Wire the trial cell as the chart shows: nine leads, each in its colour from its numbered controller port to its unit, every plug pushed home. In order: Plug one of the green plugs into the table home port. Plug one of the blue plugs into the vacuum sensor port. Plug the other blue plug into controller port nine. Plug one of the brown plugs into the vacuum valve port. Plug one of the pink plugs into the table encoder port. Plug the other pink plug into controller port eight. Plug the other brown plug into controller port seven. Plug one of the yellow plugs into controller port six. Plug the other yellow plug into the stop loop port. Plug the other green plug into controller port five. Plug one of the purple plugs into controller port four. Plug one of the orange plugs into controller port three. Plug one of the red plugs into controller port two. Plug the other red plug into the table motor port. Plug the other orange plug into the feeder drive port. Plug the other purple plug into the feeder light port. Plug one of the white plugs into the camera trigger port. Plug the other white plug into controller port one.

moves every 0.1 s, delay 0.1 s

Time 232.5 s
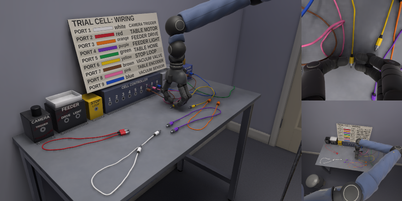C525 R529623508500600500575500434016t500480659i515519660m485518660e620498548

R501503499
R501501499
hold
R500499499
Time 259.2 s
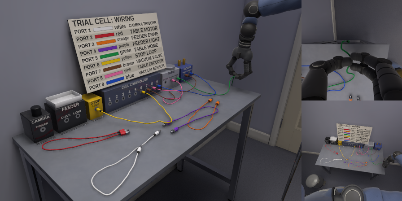C525 R621604568494599514568515428000t500491659i515505660m485506660e724486515

R501454502513505507500e528506472
R497455499511512509500e525505475
R492459495506523512500e514506484
R487463491501533515500e505507493
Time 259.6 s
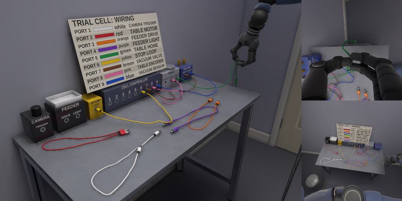C525 R621584569485594532554535423000t500491659i515505660m485506660e734488504

R482471489497536516500e499507501
R478478486494535516500e491503508
R476482484493534515500e489501512
R474487482492534515500e486501514
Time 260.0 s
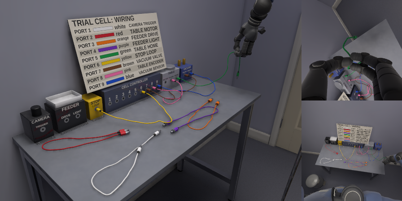C525 R613573564482592535499536407000t500491659i515505660m485506660e732490507

R473494480491534515500e484501515
R472498479491535515500e483501516
R471500480491535515500e483501516
R471501481490535515500e483499516
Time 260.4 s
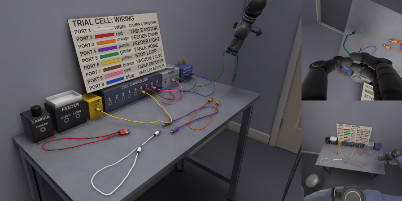C525 R601571556479592534444517419000t500491659i515505660m485506660e724490514

R471501481490535515500e482500516
R471501480490535515500e481498516
R471501481489534515500e482498514
R471501481488534515500e480497514
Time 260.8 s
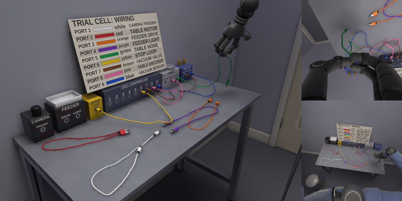C525 R588572547476592532410491458000t500491659i515505660m485506660e715488522

R471500481488535514500e479496516
R471501481488535514500e479497515
R471502481488535514500e479495514
R472505479488535513500e477497515
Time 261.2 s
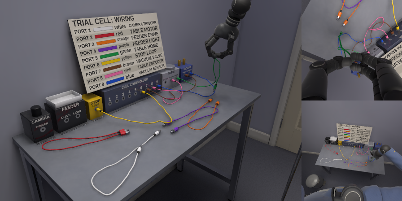C525 R575573540473592529406468514000t500491659i515505660m485506660e703486530

R473505479488532512500
R472507477489527511500
R472509476491520509500
R475508478494510505500
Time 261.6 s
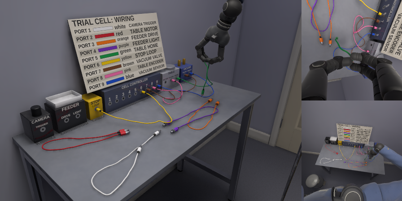C525 R563577530470592526429461558000t500491659i515505660m485506660e689483538

R480506481497502503500
R485505484
R489504488499499501500
R492502492499499501500
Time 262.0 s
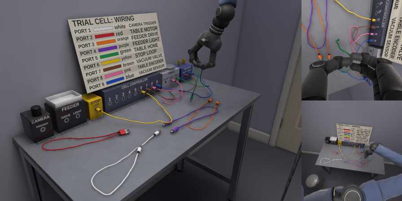C525 R554580523468592523433461563000t500491659i515505660m485506660e680481541

R496501495
R499504498499500499500
R501510500497500497500
R503519504496500495500
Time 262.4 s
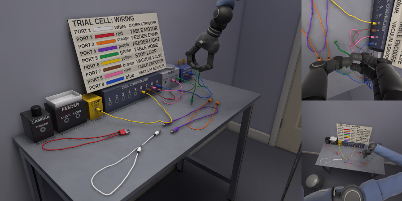C525 R552583522469593521433463564000t500491659i515505660m485506660e677481543

R506527507495500492500
R509532511495500491500
R511534515494500490500
R514535517494500490500
